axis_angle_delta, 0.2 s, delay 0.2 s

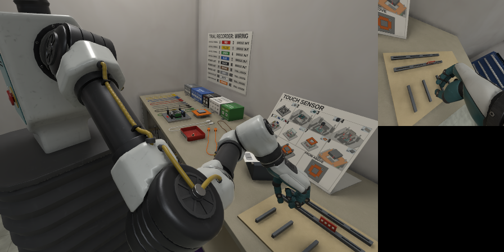R 342 -513 122, -1 0 -100, 41 -91 0, 11, tips 15 34 124, 24 60 125, 6 60 126, -10 40 66, -21 39 60. Base. Camera -139 -614 534, 65 64 -41, 70 -72 -1

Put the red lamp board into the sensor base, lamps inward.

position: 6.5 -6.6 -0.4; rotation: 0.00 -0.01 1.00 29.3; thumb: 0.0 0.0 0.0; index: 0.0 -0.1 0.0; middle: 0.0 0.0 0.0; ring: 0.0 0.0 -0.1; little: 0.0 0.0 0.0
base: 0.0 0.0 0.0
